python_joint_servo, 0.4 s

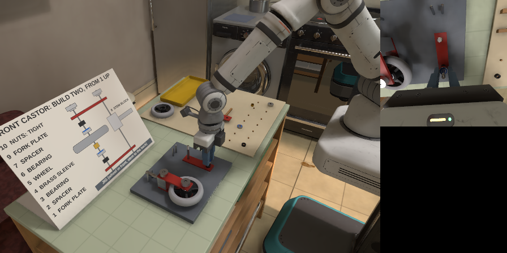R joints -49 40 98 0 42 44, 426 424 855, 0 0 -100, 10 -100 0, 21. Torso joints 480. Camera 87 975 1453, 48 -65 -59, -81 -59 -1
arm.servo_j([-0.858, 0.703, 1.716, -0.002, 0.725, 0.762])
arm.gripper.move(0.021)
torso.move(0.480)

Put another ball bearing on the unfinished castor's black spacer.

arm.servo_j([-0.858, 0.728, 1.716, -0.002, 0.699, 0.763])
arm.gripper.move(0.010)
